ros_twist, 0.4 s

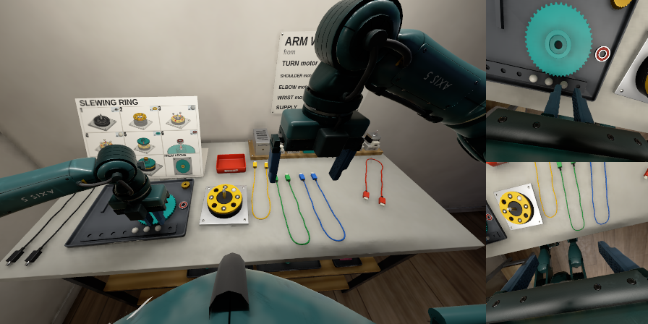R 327 -132 255, 0 0 -100, 0 -100 0, 110. L 363 224 57, 0 0 -100, 4 -100 0, 22. Base. Camera 113 -5 480, 75 -4 -66, -6 -100 0

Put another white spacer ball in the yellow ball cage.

right_twist: {linear: {x: 0.000, y: 0.000, z: 0.000}, angular: {x: 0.00, y: 0.00, z: 0.00}}
right_gripper: {position: 0.110}
left_twist: {linear: {x: -0.007, y: 0.014, z: -0.037}, angular: {x: 0.00, y: 0.00, z: 0.00}}
left_gripper: {position: 0.022}
cmd_vel: {linear: {x: 0.000, y: 0.000}, angular: {z: 0.000}}
